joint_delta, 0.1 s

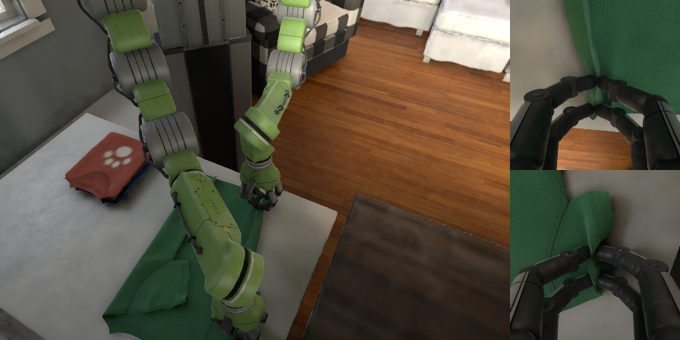R joints -9 33 22 41 140 118 102, 634 -113 773, 1 0 -100, 68 73 0, 0, tips 18 -10 143, 18 6 141, -18 8 142, -18 -8 143. L joints -34 -36 71 71 127 134 -150, 367 27 782, 4 5 -100, -68 -74 -6, 0, tips 18 8 144, 18 -7 143, -18 -8 144, -18 8 143. Torso joints 650. Base. Camera 828 -143 1490, -61 20 -76, 31 95 0

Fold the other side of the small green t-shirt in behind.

R502498498500502496500499t500507497i500491497m500489496r500511496 L500502499498500500500500t500481490i500526485m500528484r500473484
